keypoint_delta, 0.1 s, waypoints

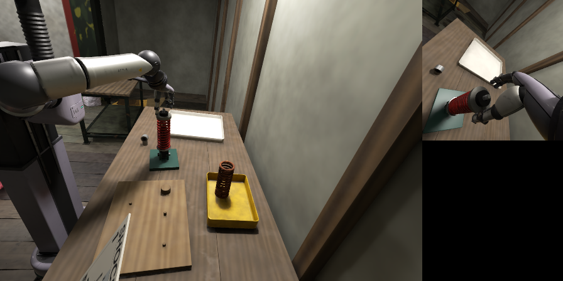R -148 293 708, 0 100 0, 37 0 93, 71, tips 13 -3 105, 20 80 106, 5 80 105, -9 35 51. Base. Camera 539, 6 50 86, 99 -12 0

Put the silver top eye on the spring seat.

R450460550513500491487500509t500501500i500500500m500501500r500499505 B500500500
